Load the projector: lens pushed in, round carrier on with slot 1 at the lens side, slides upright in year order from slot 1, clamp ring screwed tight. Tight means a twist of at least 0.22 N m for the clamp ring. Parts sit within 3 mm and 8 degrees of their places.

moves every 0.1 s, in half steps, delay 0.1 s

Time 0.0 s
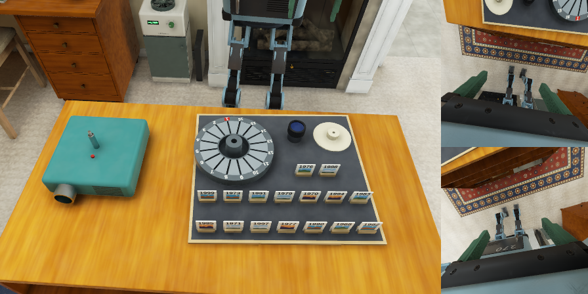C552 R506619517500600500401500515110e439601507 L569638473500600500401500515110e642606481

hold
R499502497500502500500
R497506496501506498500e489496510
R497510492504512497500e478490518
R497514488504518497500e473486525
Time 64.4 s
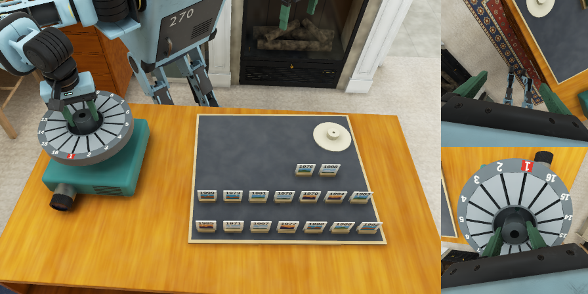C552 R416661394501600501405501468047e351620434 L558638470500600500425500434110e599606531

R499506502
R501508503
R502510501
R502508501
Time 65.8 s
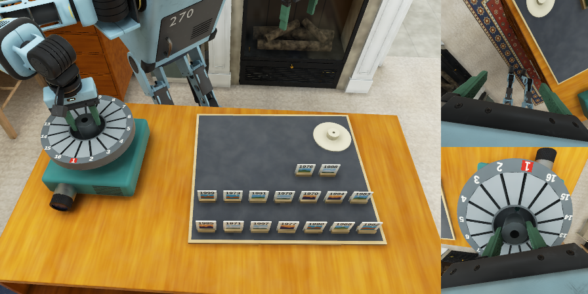C552 R416665394501600501405501468047e350620434 L558638470500600500425500434110e599606531

R500502500
R499504502
R499506502
R499506502
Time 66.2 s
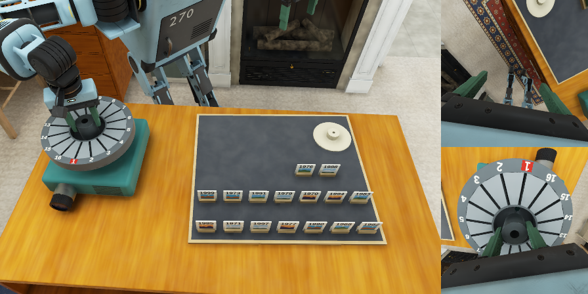C552 R416666394500600500405501468047e350620434 L558638470500600500425500434110e599606531

R500506500
R500508500
R502508501
R502510501
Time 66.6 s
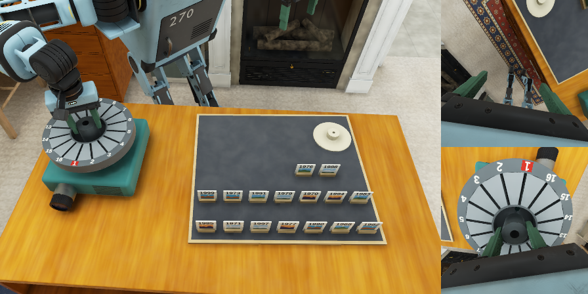C552 R416668394501600501405501468047e350620435 L558638470500600500425500434110e599606531

R502510501
R502510501
R501508503
R499508502
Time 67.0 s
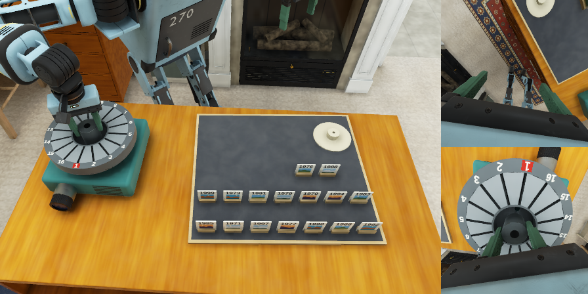C552 R416671394500600501405500468047e350620435 L558638470500600500425500434110e599606531

R499508502
R499510502
R501510503
R501508503
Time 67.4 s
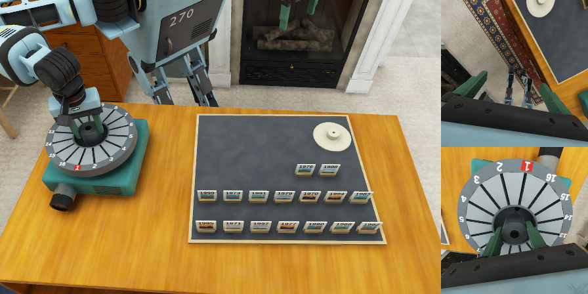C552 R416673394501600500405501468047e350619435 L558638470500600500425500434110e599606531

R501508503
R502508501
R502508501
R502506501
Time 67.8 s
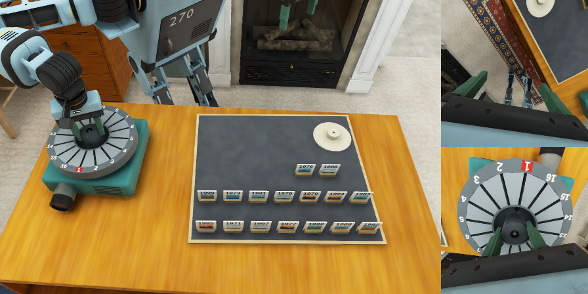C552 R416676394500600500405500468047e350619435 L558638470500600500425500434110e599606531

R502506501
R502506501e500508500
R502506501
R501504503
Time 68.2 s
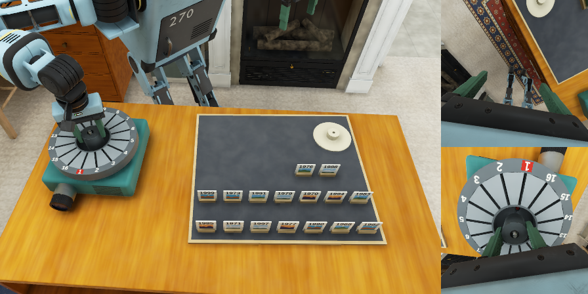C552 R416678394500600501405500468047e350620435 L558638470500600500425500434110e599606531

R501502503
R501502503
R502502501
R502502501
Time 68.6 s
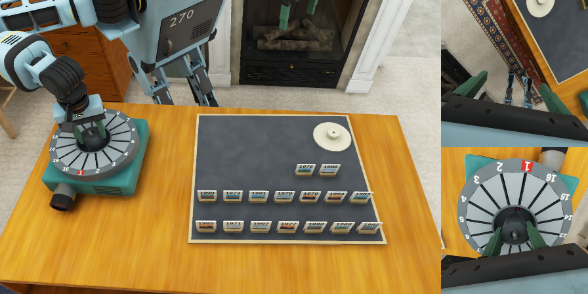C552 R416679394500600500405500468047e350620435 L558638470500600500425500434110e599606531

R502502501
R500498500
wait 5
R502498501
R502500501500500500517
hold
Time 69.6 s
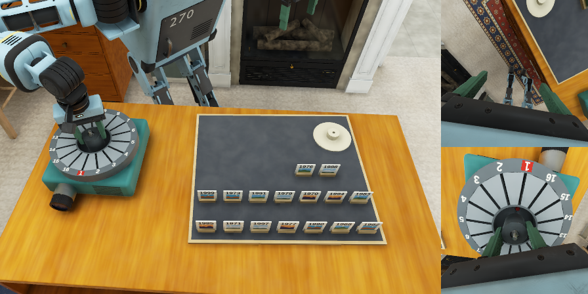C552 R416679394500600500405501468047e350620435 L558638470500600500425500434110e599606531

hold
hold
hold
hold
R499496502
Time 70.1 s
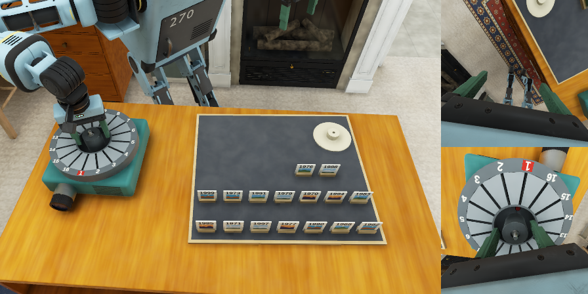C552 R416679394500600500405501468064e350620435 L558638470500600500425500434110e599606531

R497490501
R497478501
R498468499
R500458500
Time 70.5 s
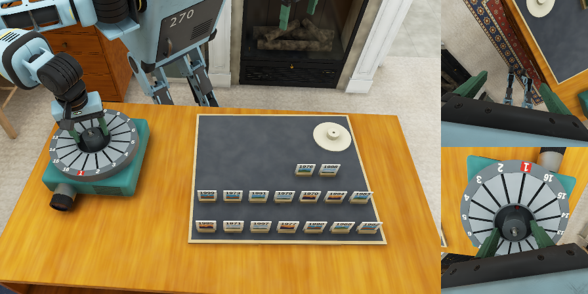C552 R415676394500600500405501468064e350620435 L558638470500600500425500434110e599606531

R500454500
R500456500
R500464500
R500474500
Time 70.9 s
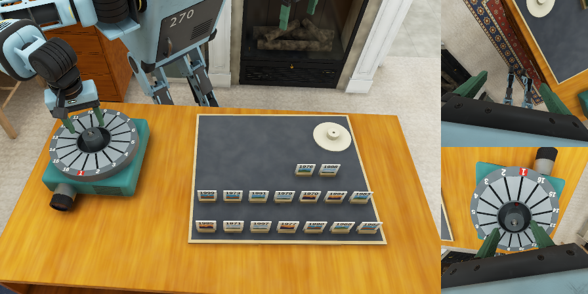C552 R415666394501600500405501468064e350620435 L558638470500600500425500434110e599606531

R503484499
R503492499
hold
hold
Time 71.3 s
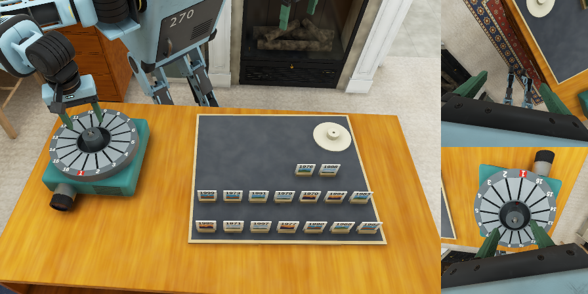C552 R416663394500600500405501468064e351619434 L558638470500600500425500434110e599606531

hold
R508502497498498499503
R520502494496496498494
R537504487493492497500
R552504480489490495490
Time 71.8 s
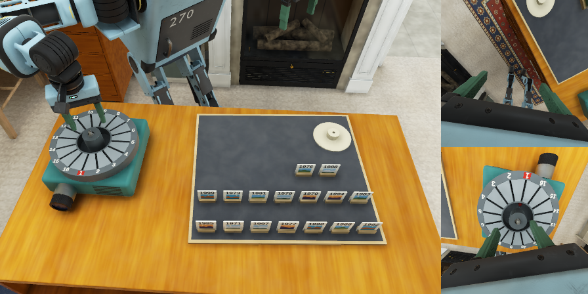C552 R419663393501600498406501466058e351619433 L558638470500600500425500434110e599606531

R569506476486486493500
R580506472484484492494
R585504470482484491500
R586500468482484491494
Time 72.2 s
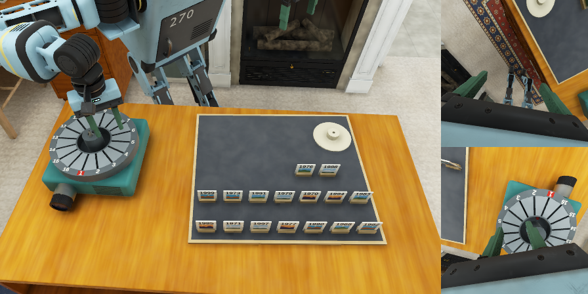C552 R434665388507599488410501456047e357620423 L558638470500600500425500434110e599606531

R586504468482484491500
R585510470480486490494
R583518475483488490500
R581524479484488488493
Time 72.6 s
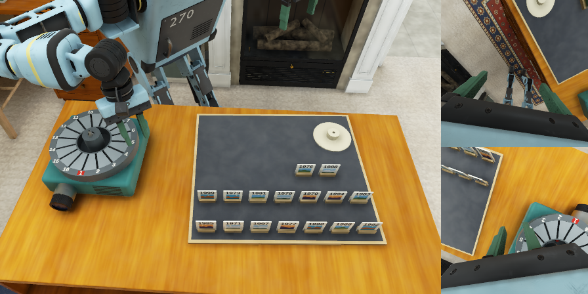C552 R453666381515596476416500446035e368621411 L558638470500600500425500434110e599606531

R578528480484488488500
R576530481485488490495e545508466
R569528482486490491500
R561522483488492492500
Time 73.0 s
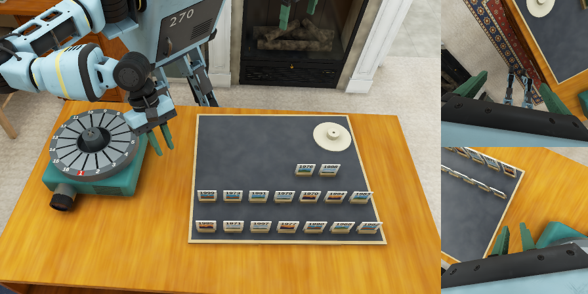C552 R470672377525591468421500439023e378624403 L558638470500600500425500434110e599606531

R543518489492494494500
R526510492495496496500
hold
R503500499498500499503
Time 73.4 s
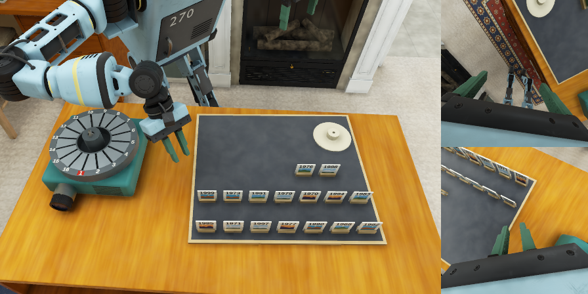C552 R478675375530589464423500436023e384626399 L558638470500600500425500434110e599606531

R500500500
hold
R498500499500500500496
hold
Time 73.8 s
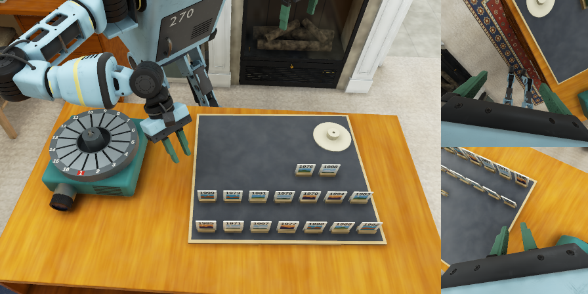C552 R478675375530588464423500436026e384626399 L558638470500600500425500434110e599606531

R500500500
hold
hold
R500500500500500500538
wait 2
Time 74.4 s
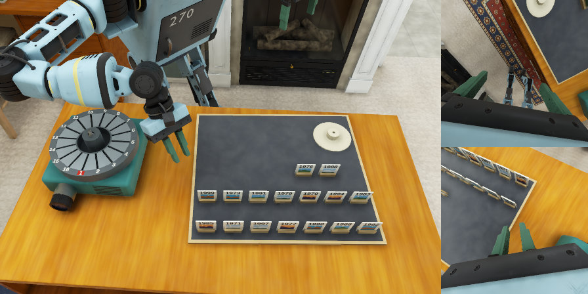C552 R478675375530588464423500436025e384626399 L558638470500600500425500434110e599606531

hold
hold
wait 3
B501501500
B503504499
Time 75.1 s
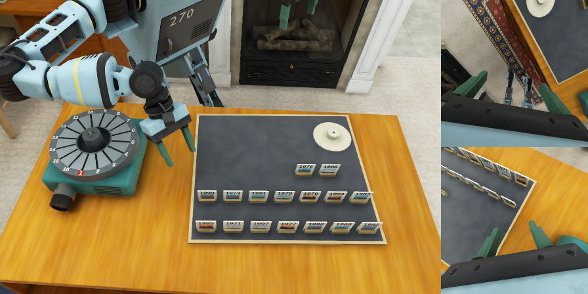C552 R478675375530588464423500436060e384626399 L558638470500600500425500434110e599606531

B507508498
B510512497
B514515496
B517519495
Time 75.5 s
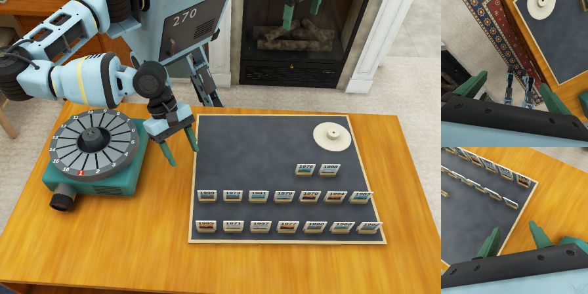C552 R481675375530588464423500437060e388626399 L562638469500600500424500435110e603606530

B520523495
B523526494
B526529493
B528532492
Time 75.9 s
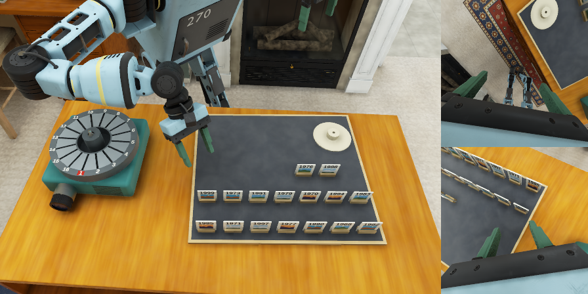C552 R491675374529588463422500438060e398626400 L574638468500600500423500436110e616606528

B529534492
B531535492
B533536491
B533537491
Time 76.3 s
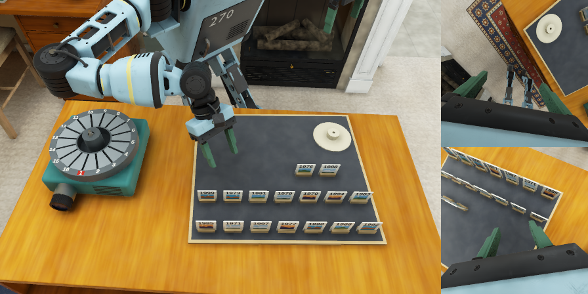C552 R507675374528588462420500440060e415626402 L592638465500600500422500438110e635606524

B533538491
B534538491
B534538491
B533538491
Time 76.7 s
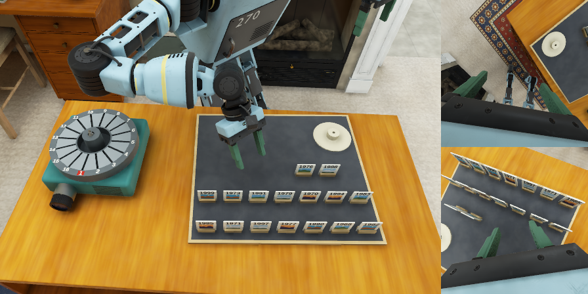C552 R525675372527588462419500442060e433626403 L612638461500600500420500440110e657606519

B532536491
B531534491
B529532492
B526530493
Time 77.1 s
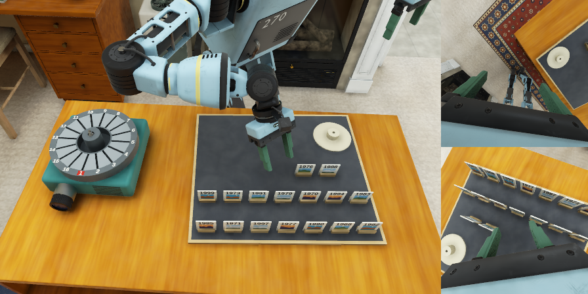C552 R542675370526588461417500444060e451626403 L632638457500600500419500442110e678606514

B524528494
B521525494
B519521495
B515517496
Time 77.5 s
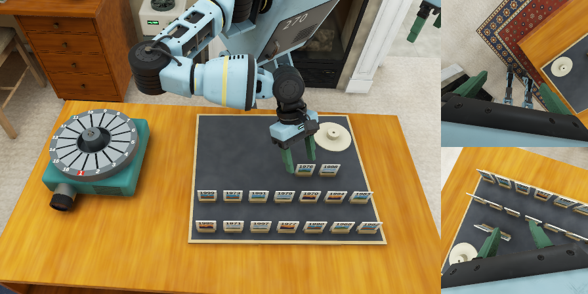C552 R555675369525588460416500446060e465626403 L646638453500600500417500444110e694606509

B512514497
B509510497
B505506498
hold
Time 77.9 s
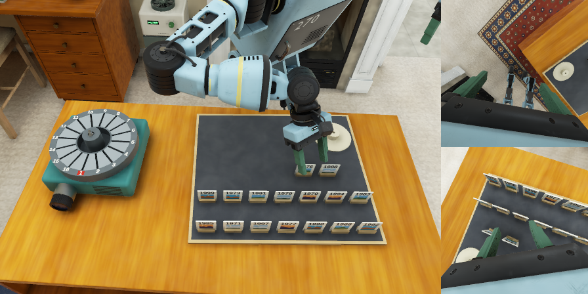C552 R562675368525588460415500447060e472626403 L654638451500600500417500444110e702606507

hold
R499500497500504500500
R503500495503508499503
R506502492504514500500
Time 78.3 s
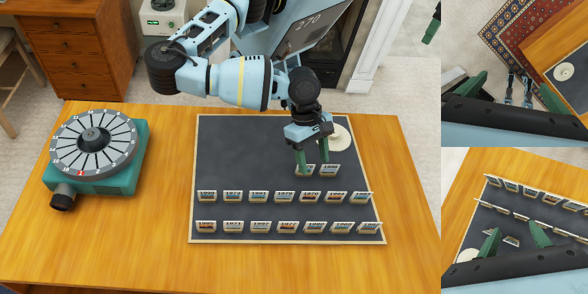C552 R562675367525588460415500448060e473626403 L654638451500600500417500445110e703606507

R505502489505520498492
R505502485505528498500
R506502483508532497488
R509502482510532498500
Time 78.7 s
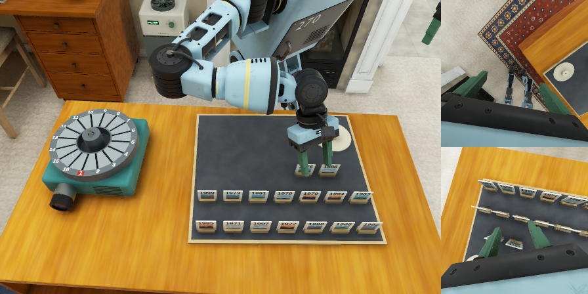C552 R563676365520590460408503461054e476627401 L654638451500600500417500445110e703606507

R507504481510532498497
R507502481508532497500
R507502481508534497497
R510502480509534500500
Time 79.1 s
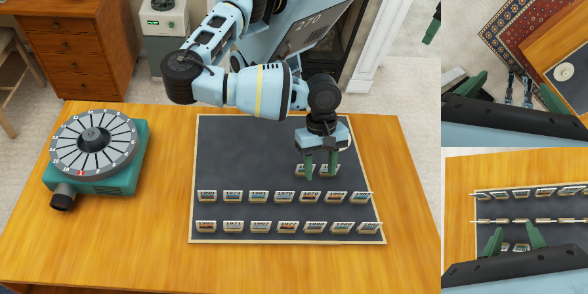C552 R565676361512592463401506484048e483628397 L654638451500600500417500445110e703606507

R511502481509532500497
R510502483508532497500
R508502484508532497497
R507502486508532497500
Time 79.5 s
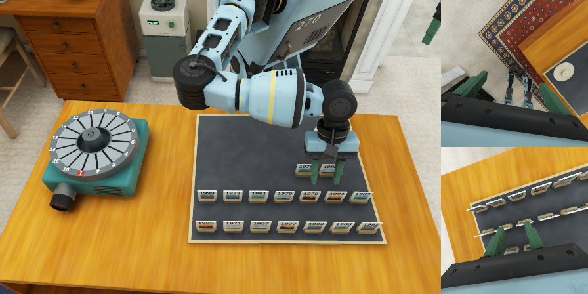C552 R567677357504594467401508510042e490629394 L654638451500600500417500445110e703606507

R508502484508534497497
R508502484510534498500e529496490
R509502486510532498497
R509500486507532499500
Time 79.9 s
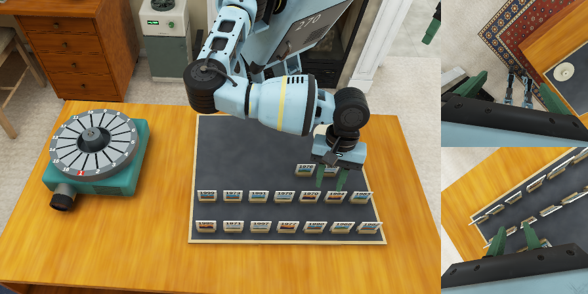C552 R568677354498596473407508535036e496629391 L654638451500600500417500445110e703606507

R509504486507532499497
R509502482508532497500
R509502482508532497497
R508502484508534497500
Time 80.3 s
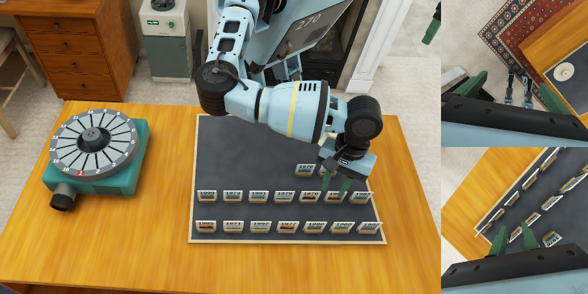C552 R570678350494598480418506557030e502629390 L654638451500600500417500445110e703606507

R510502485508532497497
R510502485510532498500
R510502485508532497500
R510504483506532496500
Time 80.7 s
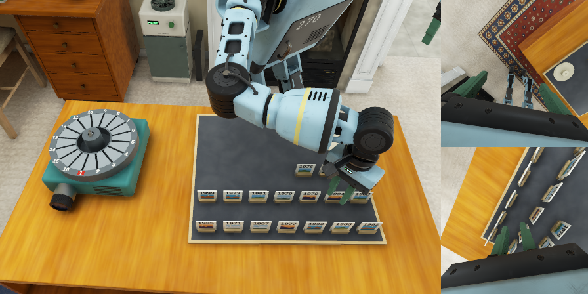C552 R572678347492599489434503575024e508630388 L654638451500600500417500445110e703606507

R510508483506534496497
R511512486504534495507
R511516486503532495500
R509516486501532494500
